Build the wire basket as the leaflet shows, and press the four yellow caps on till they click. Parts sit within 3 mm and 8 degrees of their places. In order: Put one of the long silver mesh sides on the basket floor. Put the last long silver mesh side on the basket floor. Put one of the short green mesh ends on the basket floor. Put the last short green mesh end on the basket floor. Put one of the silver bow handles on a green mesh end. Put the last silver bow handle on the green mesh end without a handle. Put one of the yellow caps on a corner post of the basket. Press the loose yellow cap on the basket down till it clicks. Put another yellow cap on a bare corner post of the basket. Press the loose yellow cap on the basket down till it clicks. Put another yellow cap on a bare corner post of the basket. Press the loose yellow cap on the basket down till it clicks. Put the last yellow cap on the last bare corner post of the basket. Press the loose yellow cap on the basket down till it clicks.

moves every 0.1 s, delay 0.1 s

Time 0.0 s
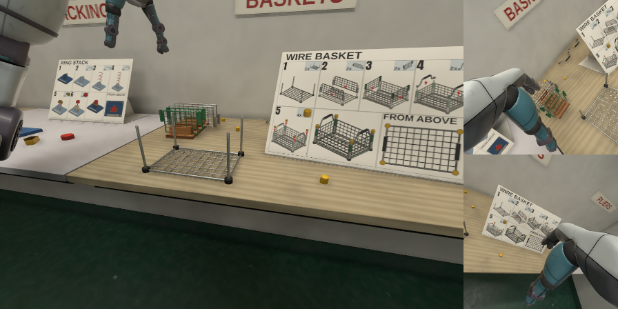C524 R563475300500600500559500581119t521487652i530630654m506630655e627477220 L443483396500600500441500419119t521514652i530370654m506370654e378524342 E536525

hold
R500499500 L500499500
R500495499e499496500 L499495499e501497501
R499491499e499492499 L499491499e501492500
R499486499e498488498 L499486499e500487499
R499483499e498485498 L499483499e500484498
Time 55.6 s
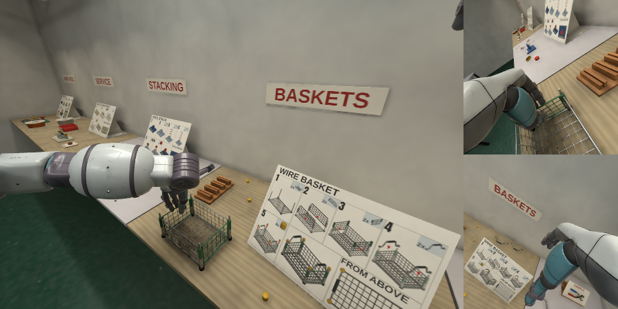C524 R578482321500600500559500581119t521487652i530630654m506630655e632491234 L452618394501600506577503436016t522460653i530424654m506424654e366548335 E536525

L500474500
L500470499
L500473499
L500480500
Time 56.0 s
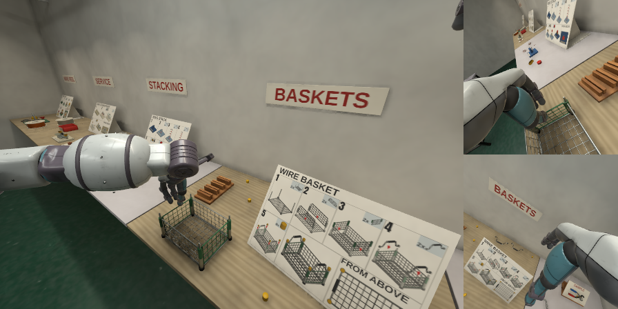C524 R578482321500600500559500581119t521487652i530630654m506630655e632491234 L452607394501600506577503436016t522460653i530424654m506424654e365547334 E536525

L500490501
L500497501
L500500500
hold
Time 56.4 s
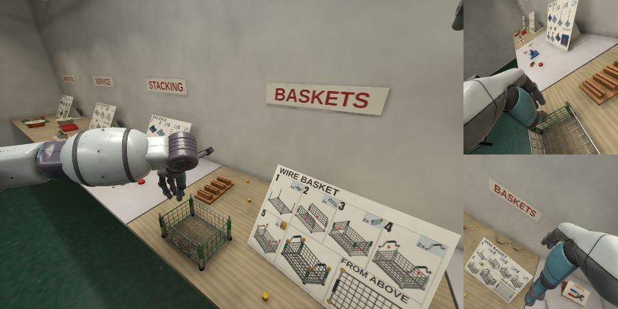C524 R578482321500600499559500581119t521487652i530630654m506630655e632491234 L452603394501600506577503436016t522460653i530424654m506424654e365546334 E536525

hold
Lt499506501i499492502m500504497
Lt499522504i497475504m501516482
Lt499539502i494459501m502524459
Lt500543498i493459496m502516450
Lt501532495i495473494m501504461
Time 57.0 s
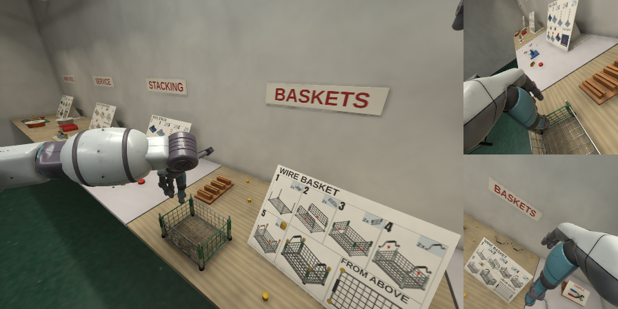C524 R578482321500600500559500581119t521487652i530630654m506630655e632491234 L452603394501600506577503436042t521482657i527398658m507442633e365546334 E536525

Lm501498481
Lm501498493
hold
hold
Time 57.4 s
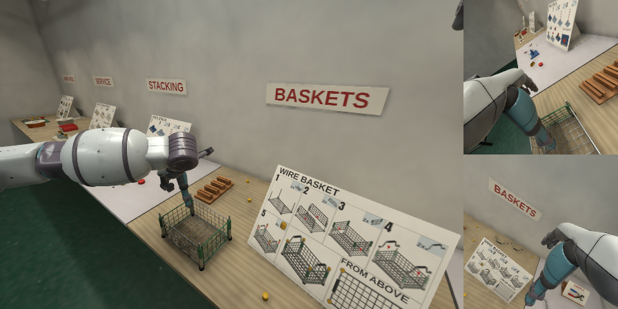C524 R578482321500600500559500581119t521487652i530630654m506630655e632491234 L452603394501600506577503436085t521513652i522371653m509446594e365546334 E536525

hold
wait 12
L503499505t500492501i500510502
L507499512499501499500t500488501i500514502
L516504520497506498500t500487501i500515501e510496511
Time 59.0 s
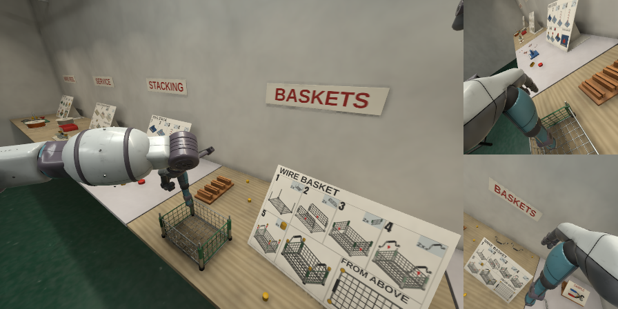C524 R578482321500600500559500581119t521487652i530630654m506630655e632491234 L453603396501600506577503436078t522509653i522377654m509445593e365546335 E536525

L524509526495511496500t500488500i500512500e514495514
L534510530494514495500t500489500i500510500
L539511530494516494500t500489500i500510496
L544510528495517494500t500490496i501510490
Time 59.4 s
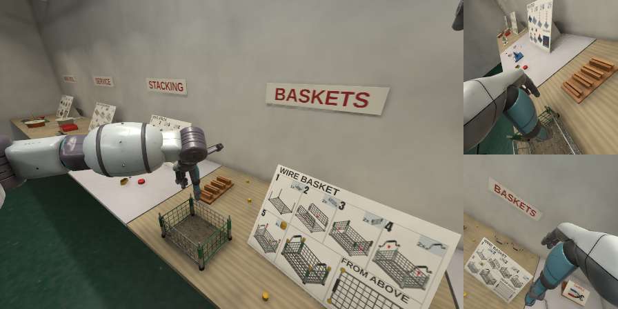C524 R578482321500600499559500581119t521487652i530630654m506630655e632491234 L464606406507600497566494425054t522493653i522393654m509445593e371545340 E536525

L545510526495517494500t501490489i502510485
L547509523496517494500t502489483i502509485e528498520
L549508521497517494500i502509491e528498519
L550507519498517494500t501494491i502509497e528499518
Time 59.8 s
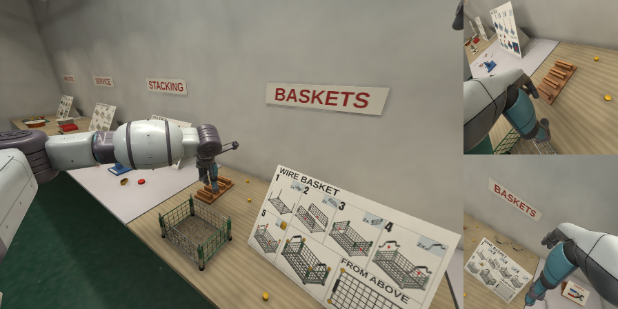C524 R578482321500600500559500581119t521487652i530630654m506630655e632491234 L483611416512598487545483412032t524479639i524408637m509445593e383545349 E536525

L550507517498516493500t500493496i501510500e529501517
L551506516498516493500t500490498i500505500e529501516
L551506515499516493500t500492499i500505500
L551507512499516494500t500494500
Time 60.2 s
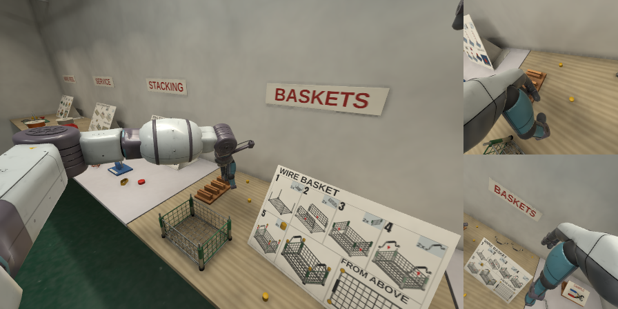C524 R578482321500600500559500581119t521487652i530630654m506630655e632490234 L505614423515597479521476405018t524469634i526418636m509445593e396544357 E536525

L552505511500516494500t500499500
L553506509501516493500t500499500
L553507508501516493500t500498500e534505512
L553506507501516493500t500500499i500502499e535504511
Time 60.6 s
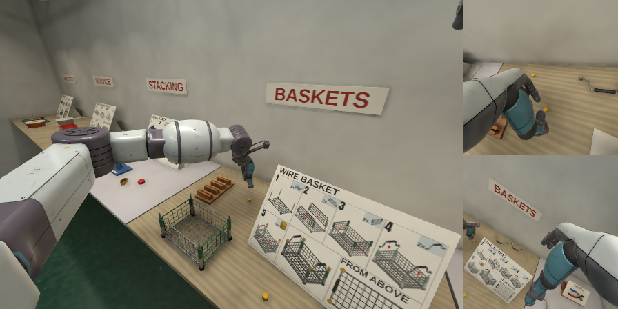C524 R578482321500600499559500581119t521487652i530630654m506630655e632490234 L526616427518595475496475403013t524466633i526420636m509445593e410547363 E536525

L553506505502516493500t501498498i501504498m500501498e535507510
L552508502503515493500t501500500i500500499m500501500e533510508
L553509500503515493500t500498500i500501500m499500500e534511507
L552509498503516493500t500499501i500498501m500500501e532512505
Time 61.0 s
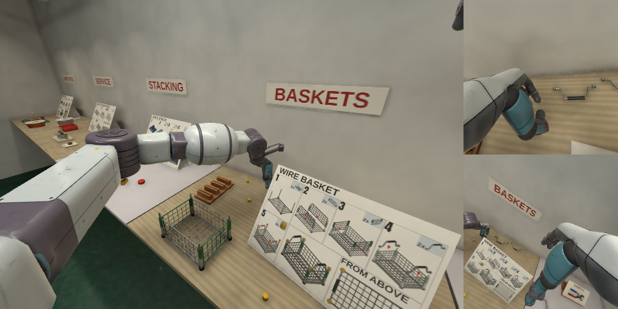C524 R578482321500600499559500581119t521487652i530630654m506630655e632491234 L548619429519594472472478406010t525464633i526422634m509446592e425550368 E536525

L551512496504515493500e532515504
L546514494504513493500e530515503
L540516492503511494500e525515501
L526517493502507496500e517513500
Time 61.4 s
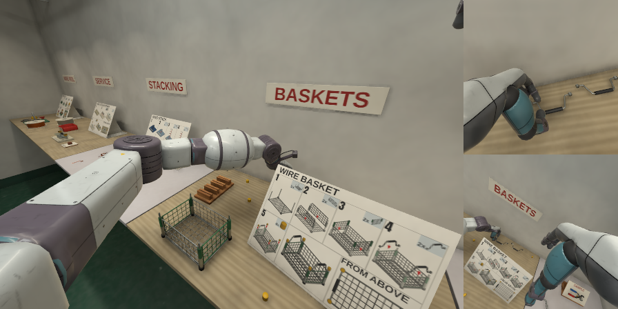C524 R577482320500600499559500581119t521487652i530630654m506630655e632490234 L569624427521594472452485414010t524463633i526421635m509446593e439554370 E536525

L515515495e509510499
L506509498e503506499
Le501502500
hold
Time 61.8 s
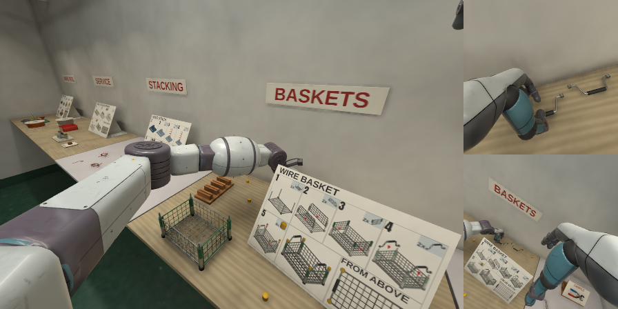C524 R577482321500600499559500581119t521487652i530630654m506630655e632491234 L575629426522593472448487416010t524463633i526421635m509446593e445559370 E536525

hold
L501507497
L502515495501501499500
L502520495
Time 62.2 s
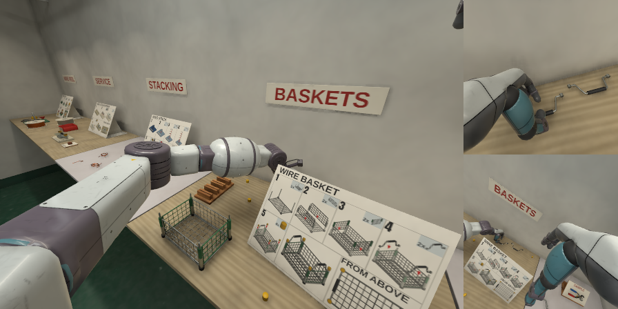C524 R577482320500600500559500581119t521487652i530630654m506630655e632490234 L575631425522593472448488416010t524463633i526421635m509446593e445559370 E536525

L501520496
L501518498
L500515499
L500508500
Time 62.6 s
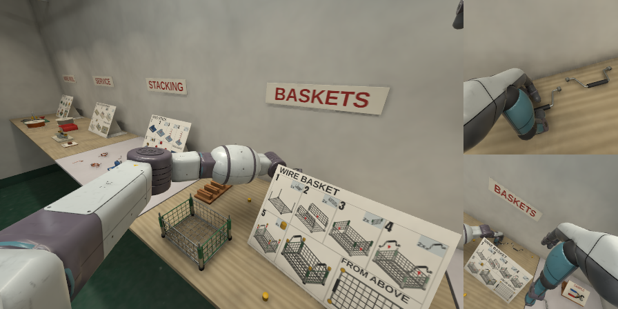C524 R577482320500600500559500581119t521487652i530630654m506630655e632490234 L576639423523593473447489416010t524463633i526421635m509446593e445563369 E536525

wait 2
Li499499501
L500502500
L500505500e501498500
L500500500
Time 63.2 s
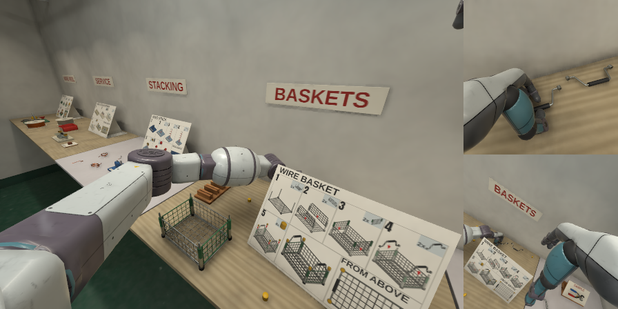C524 R577482320500600500559500581119t521487652i530630654m506630655e632490234 L576640424523593473447489416010t524463633i526421635m509446593e446564369 E536525

hold
hold
hold
hold
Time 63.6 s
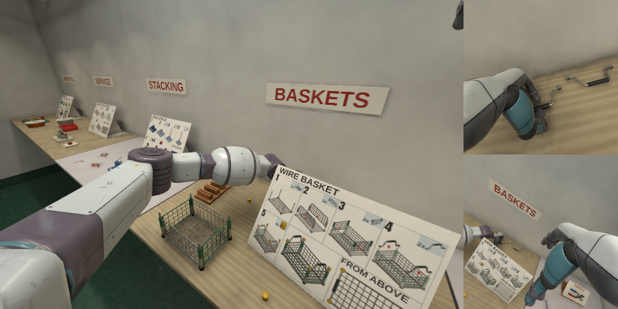C524 R578482321500600499559500581119t521487652i530630654m506630655e632491234 L576640424523593473447489416010t524463633i526421635m509446593e446563369 E536525

hold
Lt499497500i500503500
Lt500495500i501505500
Li501505500
Lt500497500i500505500
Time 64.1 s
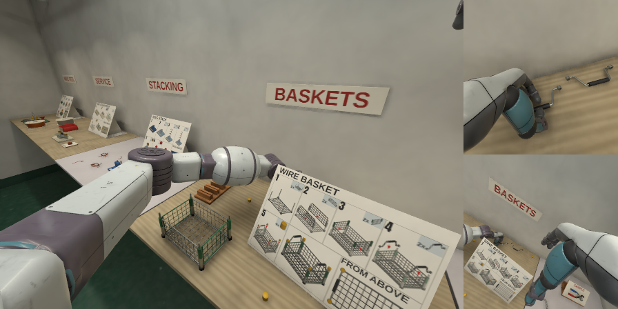C524 R577482320500600500559500581119t521487652i530630654m506630655e632491234 L576640424523593473447489416004t524460633i527424635m509446593e446563369 E536525

Lt500498500i500505500
Lt500497500i501505500
Lt500497500i501505500
Lt500501500i501505500
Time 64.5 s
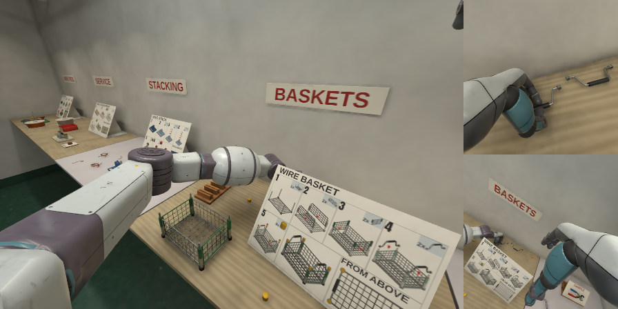C524 R577482320500600500559500581119t521487652i530630654m506630655e632491234 L576640424523593473447489416000t524457633i527430636m509446593e446563369 E536525

Lt500499499i500502499
L500501500t500496497i500503497m500500497
L500502500t500496498i500501498m500501496
Lt501495498i501504498m500500496
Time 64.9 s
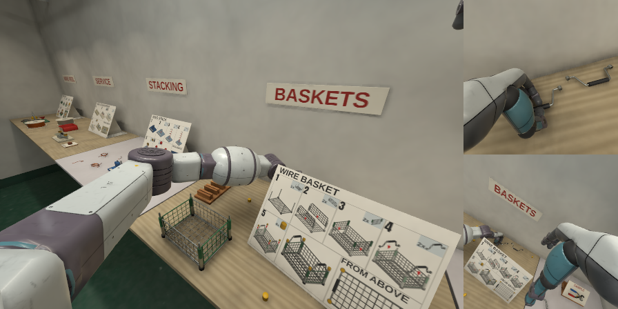C524 R577482320500600500559500581119t521487652i530630654m506630655e632491234 L576640424523593473447489416000t524457633i527431635m509446591e446563369 E536525

Lt501495498m500500496
Lt501494498i501505498m500500496
L500502500m500500496
Lm500500496
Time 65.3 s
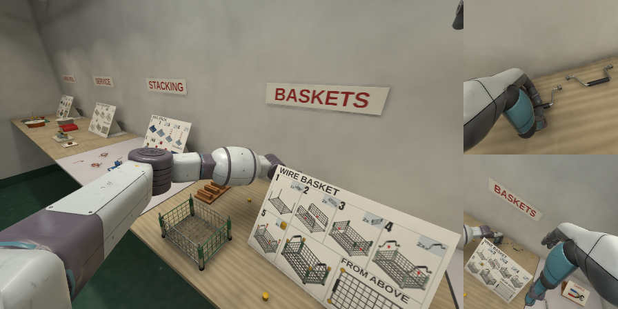C524 R577482320500600500559500581119t521487652i530630654m506630655e632491234 L576640424523593473447489416000t524457633i528431635m509446586e446564369 E536525

Lt501493498i501506497m500500496
Lt501492497m500500496
Li501507496m500499497
hold
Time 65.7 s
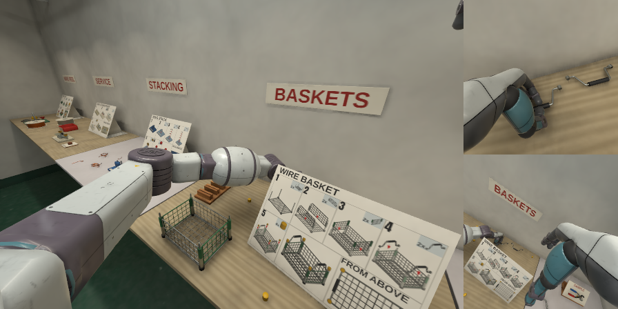C524 R577482320500600500559500581119t521487652i530630654m506630655e632491234 L576640424523593473447489416000t524457633i528431636m509446581e446564369 E536525

Lm500498499
L500498501
L500491501
L499482502t500494498i501506497m500500499
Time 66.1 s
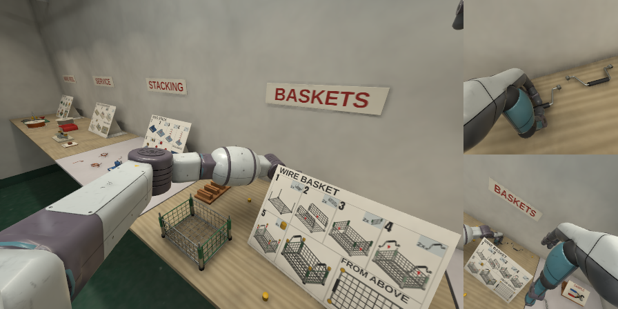C524 R577482320500600500559500581119t521487652i530630654m506630655e632491234 L575640424523593473447489416000t524456633i527431636m509444579e446564369 E536525

L497473505t500496499i501504498
L492469508499499501500t500497499m500501500
L484471508498497502500m500501502
L476477508498494503500e482483500
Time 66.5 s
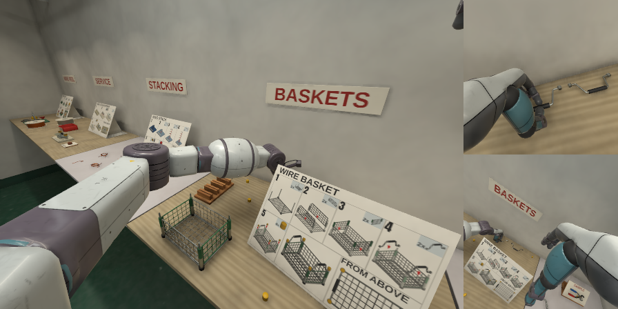C524 R577482320500600500559500581119t521487652i530630654m506630655e632491234 L573628426523593473448488416000t524456633i527431636m509445579e444560370 E536525

L470484507498492504500m500500502e480484500
L468486506498491504500e479486499
L466490504497490504500t501496498
L465491502497490505500t501495498i501505497m500500499
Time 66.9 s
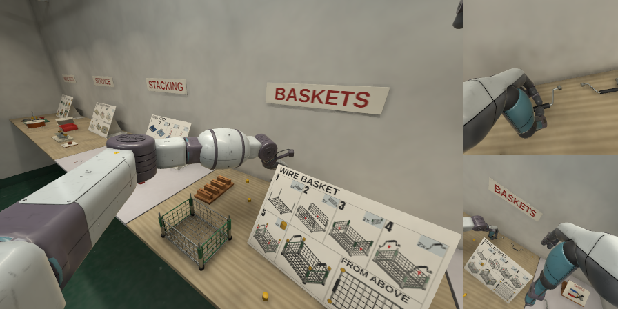C524 R577482320500600500559500581119t521487652i530630654m506630655e632490234 L561621429521594473459483410000t524456633i528431636m509445581e436554369 E536525

L465494501498490505500t501494498i501506497
L468494501498490504500i501507496m500499498
L473496500499492504500t501493497
L482497500499495503500
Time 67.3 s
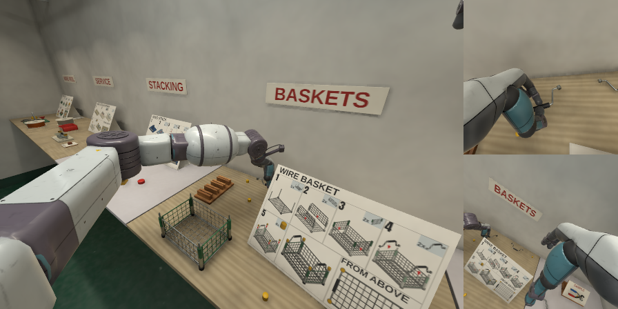C524 R577482320500600500559500581119t521487652i530630654m506630655e632490234 L546619429520594473474478406000t524456633i527431636m509444579e425551368 E536525

L491498500t501494497
Lt501496498i501505497
L501500500t501497499i501504498
Lt500497499m500501501
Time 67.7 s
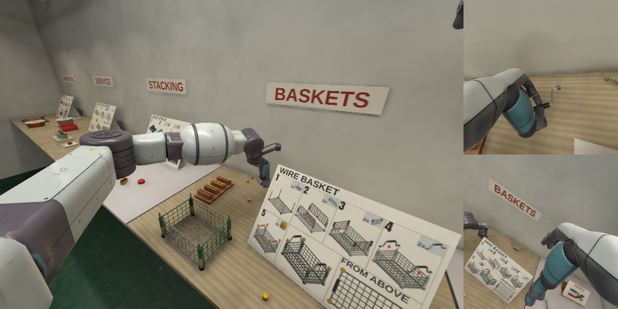C524 R577482320500600500559500581119t521487652i530630654m506630655e632490234 L542618429519594473477477405000t525456633i527431636m509444579e422550367 E536525

Lm500501502
hold
L500493500e500494500
L499485499500499500500e499491500
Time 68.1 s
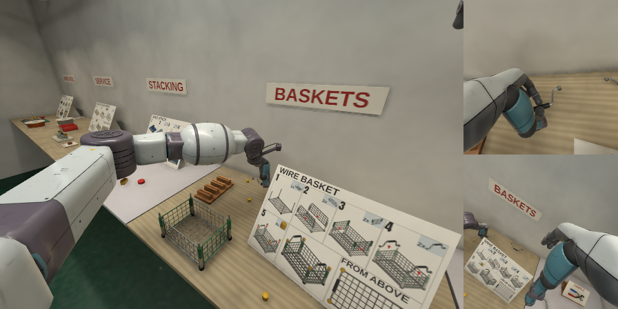C524 R577482320500600499559500581119t521487652i530630654m506630655e632490234 L543618429519594473477477405000t524456633i527431636m509445581e422550367 E536525

L489476496496495496500m500500501e484492496
L476472492491491490500e465496490
L461472489486487486500e450499484
L452475485483485484500t501496498i501505497m500500499e442501478
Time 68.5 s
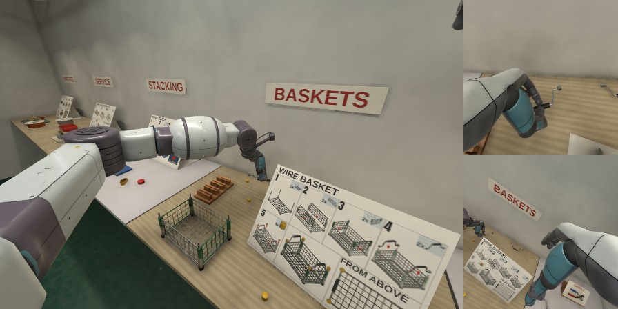C524 R578482320500600500559501581119t521487652i530630654m506630655e631491234 L537608427530590468484472406000t524456633i528431636m509445582e415547365 E536525

L448481482482485484500t501495498m500500498e440503474
L448483482481485485500i501506496e441502470
L447487481480486486500t500494497i501507496e446502469
L447487482479486486500t500493497m500499499
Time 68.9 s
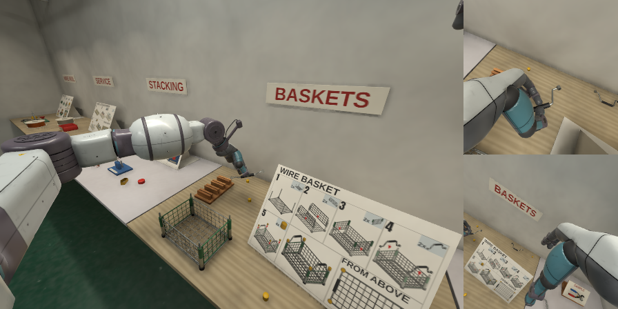C524 R577482320500600500559500581119t521487652i530630654m506630655e632491234 L517599419557570457496451413000t525456633i527431636m509445580e392548355 E536525

L447491481479487488500
L446491481478487489500
L446493480477488489500
L446493481476488490500
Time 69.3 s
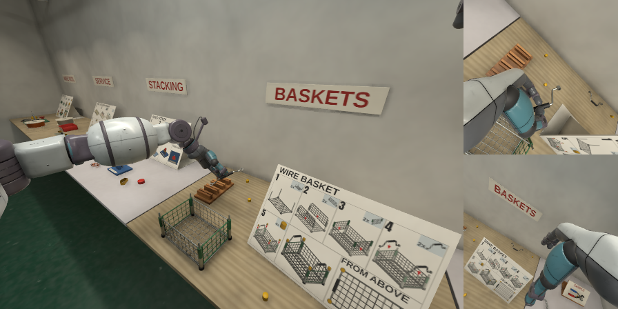C524 R577482320500600500559500581119t521487652i530630654m506630655e632490234 L496594411576545454501427431000t524456633i527431636m509444579e371548340 E536525

L447495480475488491500
L447496480474488491500
L446499480473489492500
L446500480471490493500
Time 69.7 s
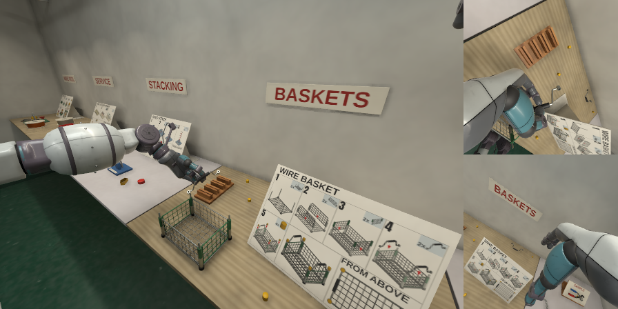C524 R577482320500600500559501581119t521487652i530630654m506630655e632490234 L474591402589518458500408461000t524456633i527431636m509444579e356546325 E536525

L449504481470490494500e481497473
L454509483469491495500e486499478
L467513488477494496500e492500487
L481516493487498498500
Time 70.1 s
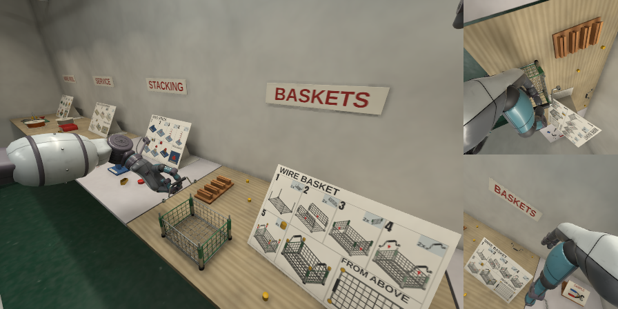C524 R577482320500600500559500581119t521487652i530630654m506630655e632490234 L455592395595495470495400502000t524456633i527431636m509444579e348544313 E536525

L492511498494500500500t500494497
Lt500496498i501505497m500500499
L500501500500500500500t500497499i501504498
Lm500501501
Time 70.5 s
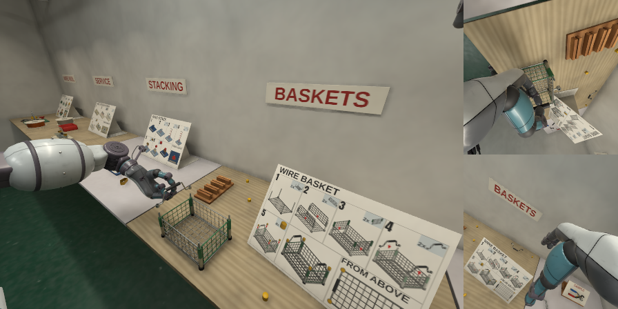C524 R577482320500600499559500581119t521487652i530630654m506630655e632490234 L451595394595492471494401510000t524456633i527431636m509444579e347544311 E536525

Lm500501502
Lm500501503
L500505499501500502500
L501510498503499504500
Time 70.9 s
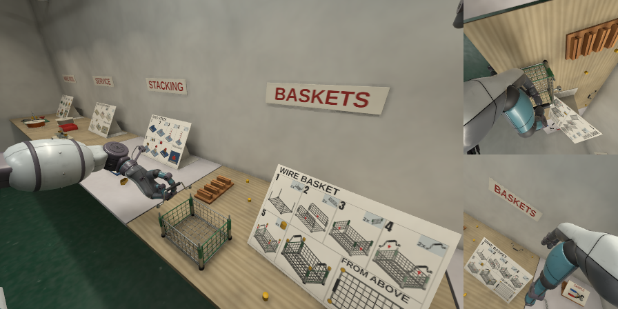C524 R577482320500600500559500581119t521487652i530630654m506630655e632490234 L451596394595492471494401509000t524456633i528431636m509445581e347544311 E536525

L501513498503499503500
L500512499502499502500
L500511500
L500509500
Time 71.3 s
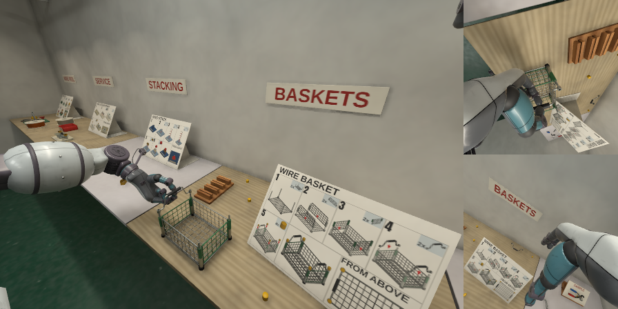C524 R577482320500600500559500581119t521487652i530630654m506630655e632490234 L451601393596497472498400506000t524456633i528431636m509445581e347543311 E536525

L500506500
hold
L500501500
hold
hold
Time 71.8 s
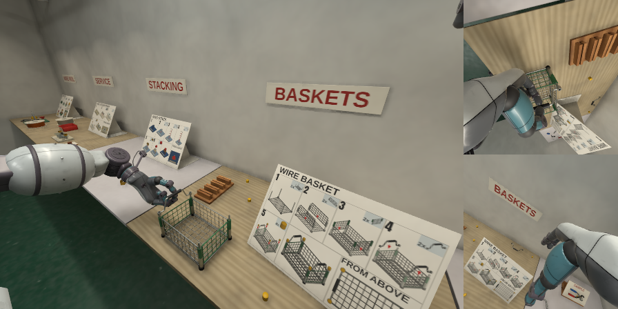C524 R577482320500600500559500581119t521487652i530630654m506630655e632490234 L452603393596497472498400506000t524456633i528431636m509445581e347543311 E536525

L500504500500501501500
L500509500499501502500t500498499
L500508501t500499500i500501499
Lt500501500i500499500
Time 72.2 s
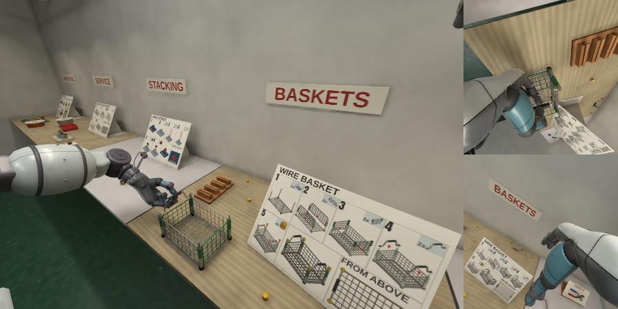C524 R577482320500600500559500581119t521487652i530630654m506630655e632490234 L451606393596498472500400507000t524456633i528431636m509445581e348544312 E536525

hold
Lt500501500i500499500
Lt500502500i500499500
Lt500503500i500497500
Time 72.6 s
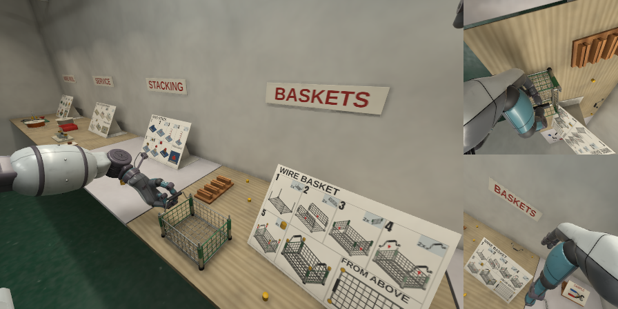C524 R577482320500600500559500581119t521487652i530630654m506630655e632490234 L451606394596498471500400507000t524457633i527429636m509445581e348544313 E536525

Lt500504500i499495500
Lt500502500i499496499
Lt500499500i499497500m500500502
Lt500499500i500499500m500501506
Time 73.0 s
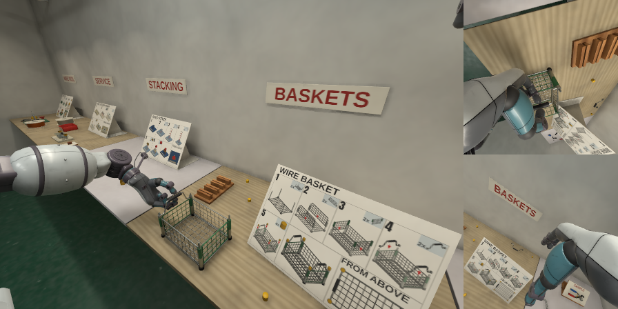C524 R577482320500600500559500581119t521487652i530630654m506630655e632490234 L451606394596498471500400507006t524461633i527425636m509445581e348544313 E536525

Lm500500507
Lm500500507
Lm500500505
Lm500500504
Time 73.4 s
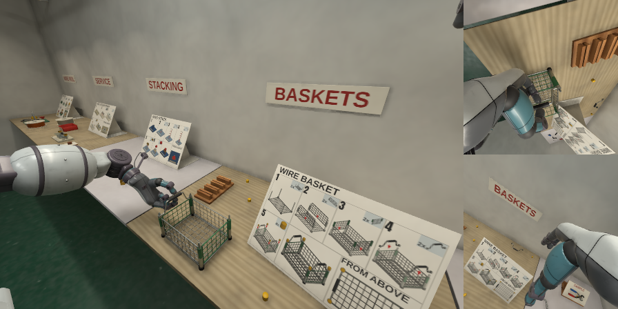C524 R577482320500600500559500581119t521487652i530630654m506630655e632490234 L451606394596498471500400507005t524460633i527424636m509446590e348544313 E536525

hold
L496500501
L489500503
L483498505
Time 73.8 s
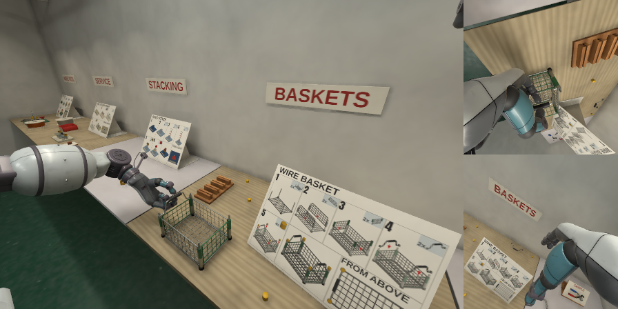C524 R577482320500600500559500581119t521487652i530630654m506630655e632490234 L450606394596498471500400507005t524460633i527424636m509446593e348544313 E536525

L480495506
L477487507
L475479508
L481474506e496502494
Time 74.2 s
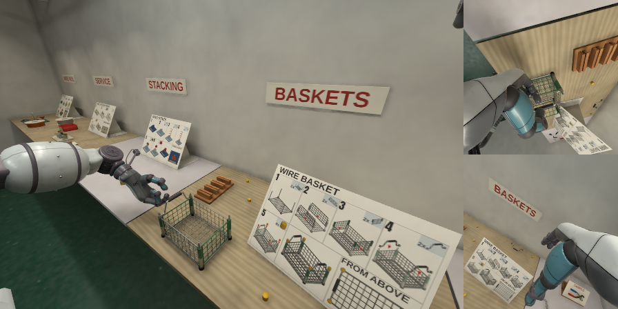C524 R577482320500600500559500581119t521487652i530630654m506630655e632490234 L441602397596498472500400507005t524460633i527424636m509446593e347543311 E536525

L492473502
L502478499
L506486498
L505492499
